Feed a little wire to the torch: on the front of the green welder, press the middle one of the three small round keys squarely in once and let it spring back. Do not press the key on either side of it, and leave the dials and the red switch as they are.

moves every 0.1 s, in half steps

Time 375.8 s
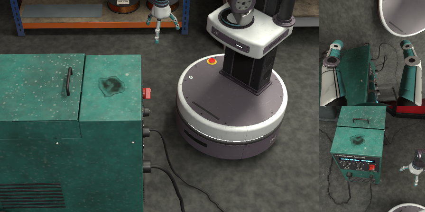C548 R506811640500600500572500431119t500431623i559534623m441534623e548715647

hold
Rt500506503i497498501m503498501
Rt500531508i486492506m514492506
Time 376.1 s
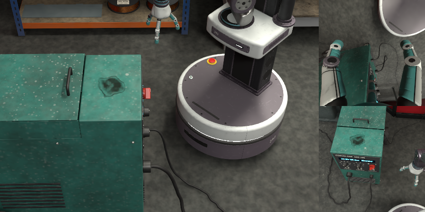C548 R506811640500600500572500431119t500432624i559534623m441534623e548715647

Rt500558506i469482509m531482509
Rt500577491i460477506m540477506
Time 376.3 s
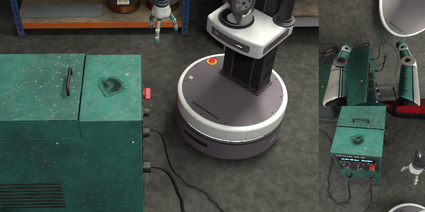C548 R506811640500600500572500431089t500458631i549528628m451528628e548715647

Rt500567480i463479502m537479502
Rt500541481i477486499m523486499
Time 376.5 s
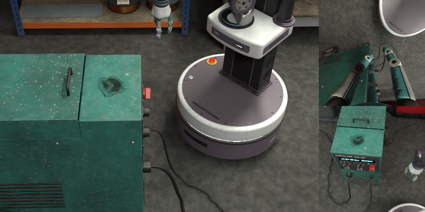C548 R506811640500600500572500431028t500508623i524514632m476514632e548715647

Ri495497500m505497500
Rt500504497i498499499m502499499
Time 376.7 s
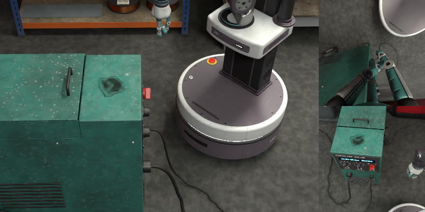C548 R506811640500600500572500431026t500523613i515509631m485509631e548715647

Rt500494504i495497493m505497493
Rt500487507i491495478m509495478
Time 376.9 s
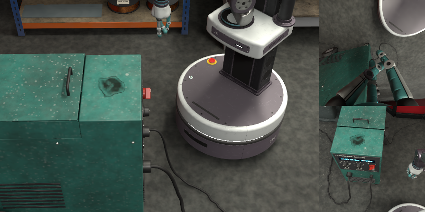C548 R506811640500600500572500431023t500523613i514508630m486508630e548715647

Rt500480510i498499465m502499465
Rt500483507i504502469m496502469
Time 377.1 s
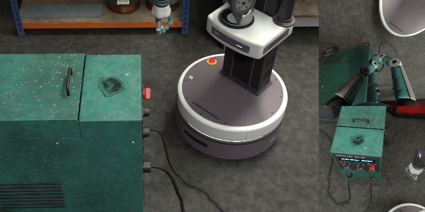C548 R506811640500600500572500431010t500518615i508504614m492504614e548715647

Rt500485507i506503478m494503478
Rt500488507i499499486m501499486
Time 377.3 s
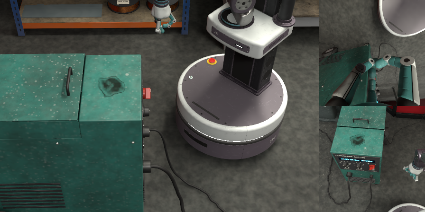C548 R506811640500600500572500431009t500507621i512507596m488507596e548715647

Rt500493503i502501497m498501497
Ri502501498m498501498
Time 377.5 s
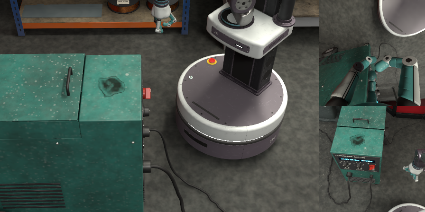C548 R506811640500600500572500431007t500504622i512507592m488507592e548715647

R501502494500506500500
R502508486500516500500t500499500
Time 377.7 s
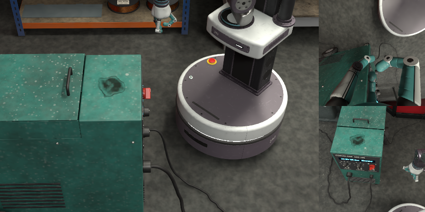C548 R506811639500600500571500430007t500500623i514508591m486508591e547715647

R504516468499532504500
R507526450497550508500
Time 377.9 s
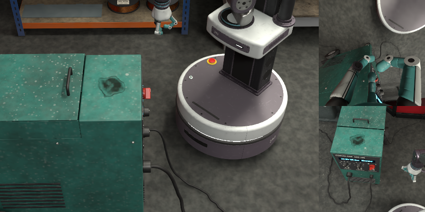C548 R506812638499600500567500426008t500500623i514508591m486508591e547715646

R509534435492568511500
R513540425487580516500
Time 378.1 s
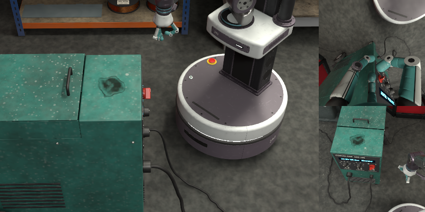C548 R507816630495600498545501411008t500500623i514508591m486508591e546716643

R514542419480586519500
R515544415473590518500
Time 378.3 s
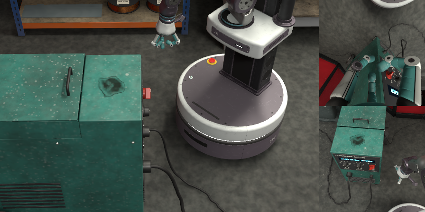C548 R508819625490599496525499403008t500500623i514508591m486508591e546717639

R515544413462590518500
R517544414455590516500
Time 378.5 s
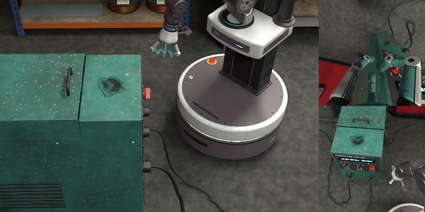C548 R508823616482598491494489401008t500500623i514508591m486508591e545719634

R517544412445588513500
R517544412436586507500
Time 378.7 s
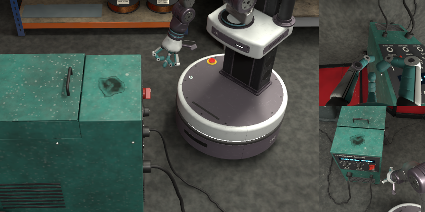C548 R510829606469593480460468414008t500500623i514508591m486508591e544722628

R520544410426582503500
R519544412418578496500
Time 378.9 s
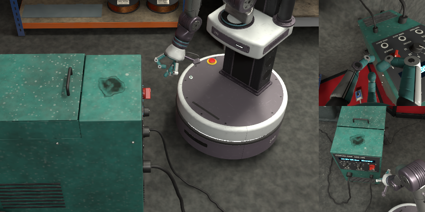C548 R511833597460586468439449439008t500500623i514508591m486508591e541727621

R519546412409574488500
R517546414402568481500
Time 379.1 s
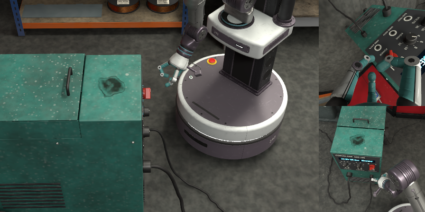C548 R512838588453576455426438475008t500500623i514508591m486508591e538737612

R517546416397560476500
R514544417392550469500
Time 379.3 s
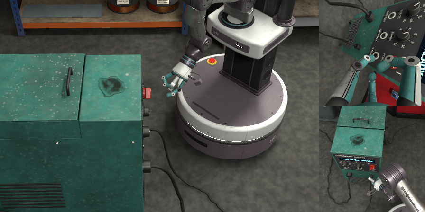C548 R513842580447562442419442513008t500500623i514508591m486508591e536750604

R515542425396538466500
R513538435407528465500
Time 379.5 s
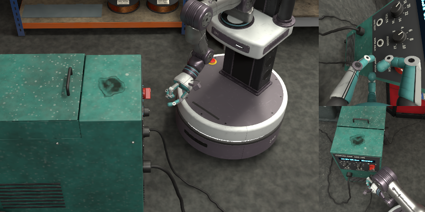C548 R514846572443545431418462542008t500500623i514508591m486508591e536765597

R511530451424516471500
R506520465443510478500
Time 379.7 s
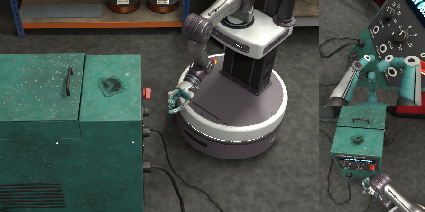C548 R515849566443531424418485555008t500500623i514508591m486508591e537776595

R504512478464504488500
R502506488481502495500
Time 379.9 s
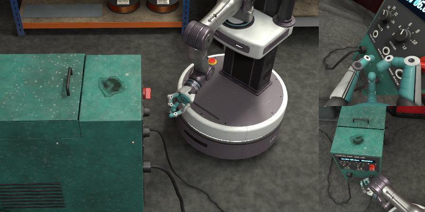C548 R516850564443524422419495558008t500500623i514508591m486508591e538782594

R503502496492500499500
hold
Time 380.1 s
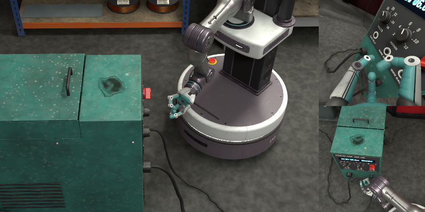C548 R516850563443521421419500558008t500500623i514508591m486508591e539783594

hold
hold
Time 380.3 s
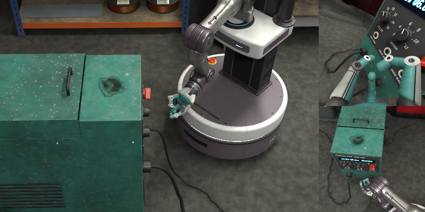C548 R516850563443521421419500558008t500500623i514508591m486508591e539783594

hold
hold
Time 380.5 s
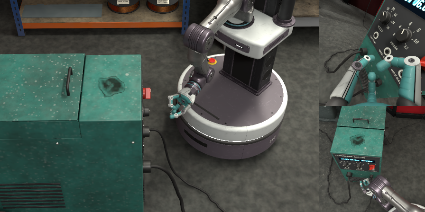C548 R516850563443521421419500558008t500500623i514508591m486508591e539783594

R498498502
hold
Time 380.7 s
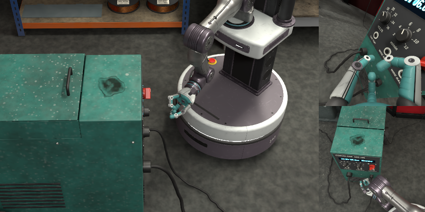C548 R516850563443521421419500558008t500500623i514508591m486508591e539783594

hold
R498498502498500500500
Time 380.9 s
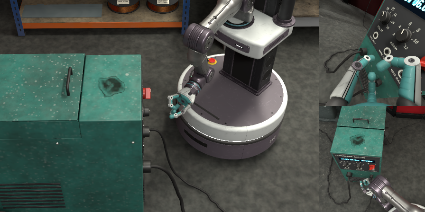C548 R516850563443521421419499558008t500500623i514508591m486508591e539783594

R485504495496502501500
R470510487491504503500
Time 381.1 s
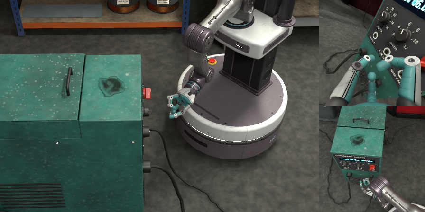C548 R516850563443520421419500559008t500500623i514508591m486508591e538784594

R451516479489506506500
R439518477486508510500
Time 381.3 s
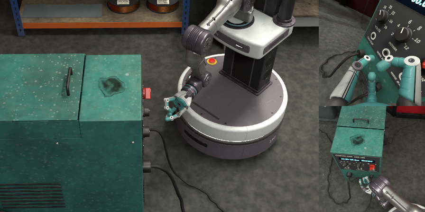C548 R510852560440516421420501561008t500500623i514508591m486508591e537787595

R433516478486510512500
R434512482486510512500
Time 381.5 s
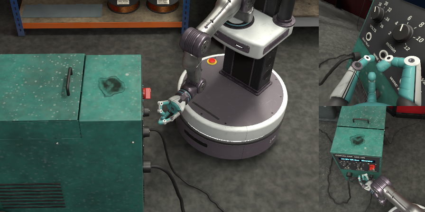C548 R505853558438511422422501562008t500500623i514508591m486508591e536791597

R443508490488508510500
R454504496490508508500
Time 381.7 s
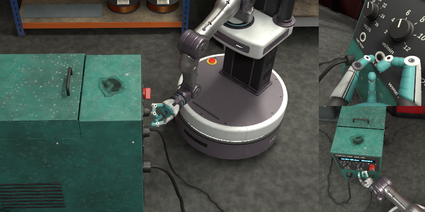C548 R498855556435503424424500565008t500500623i514508591m486508591e535795599

R465502500
R475500502498504502500
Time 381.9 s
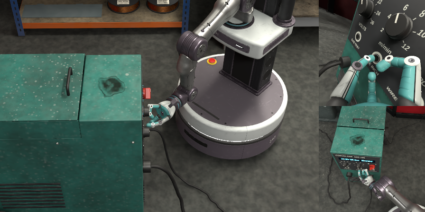C548 R495855556434500425425500566008t500500623i514508591m486508591e534797600

R483498503
R487498502500502500500
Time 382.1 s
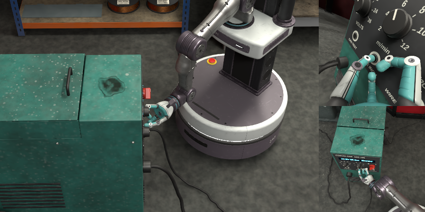C548 R492855556433500426426500567008t500500623i514508591m486508591e533797600

R490498500
R492498501
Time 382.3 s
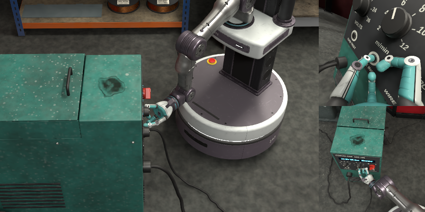C548 R492855556432500426426500568008t500500623i514508591m486508591e533797601

R492498501
hold
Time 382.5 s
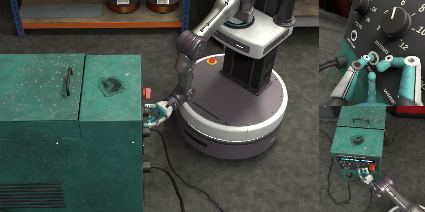C548 R491855556432500427427500568009t500499624i514508591m486508591e533797601

hold
R506498499
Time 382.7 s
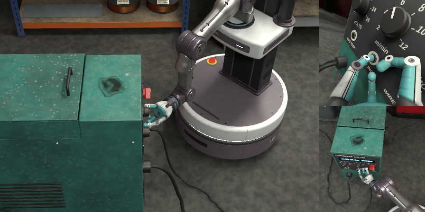C548 R491855556432500427427500568009t500499624i514508591m486508591e533797601

R524498500500496498500t500502499
R548498502507492493500t500502499
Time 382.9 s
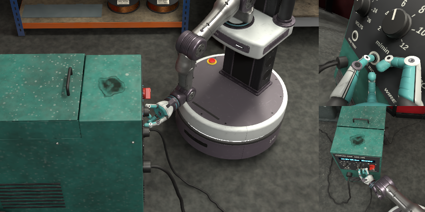C548 R493855556433500426426500567008t500500623i514508591m486508591e534797600

R566496503514488488500t500501500
R577496503519486485500
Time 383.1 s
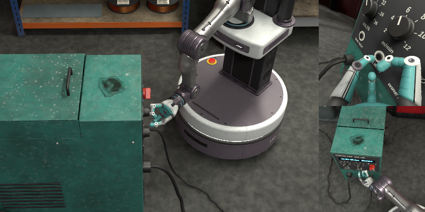C548 R498855557435504424424500565008t500500623i514508591m486508591e535793598

R577496503519486485500t500499500
R566496503514488488500
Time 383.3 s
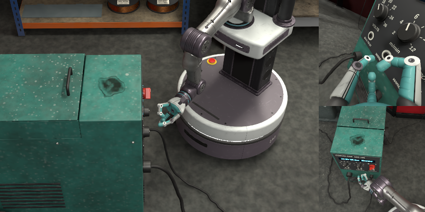C548 R507855557440515421421500561009t500501623i514508591m486508591e537789595

R552496503510490492500
R530498501
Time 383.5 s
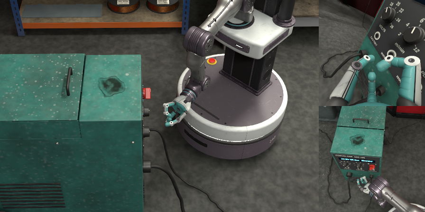C548 R513854557443520420419501558008t500500623i514508591m486508591e539786594

hold
hold
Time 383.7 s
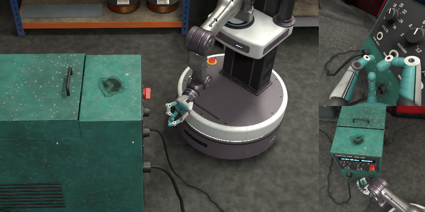C548 R514855557444521420418501557008t500500623i514508591m486508591e540786593

R502498500500500500500
hold
